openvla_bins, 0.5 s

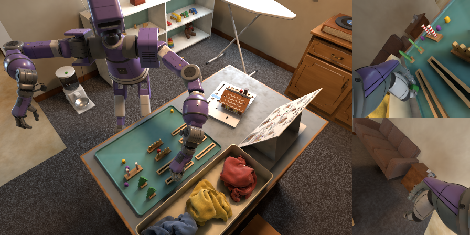R -690 23 1060, 1 65 76, -41 69 -59, 34, tips 15 22 125, 24 71 126, 6 71 125, -10 40 66. L 16 270 1025, 15 79 60, 75 -48 45, 9, tips 15 -34 124, 24 -60 125, 6 -56 125, -10 -42 56. Base. Camera 1816, -1 -65 -76

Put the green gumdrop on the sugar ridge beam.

128 128 128 128 128 128 90 128 128 128 128 128 128 128 128 128 128 128 128 143 63 115 130 128 126 0 128 128 128 128 128 128 128 128 128 128 128 128 128 128 128
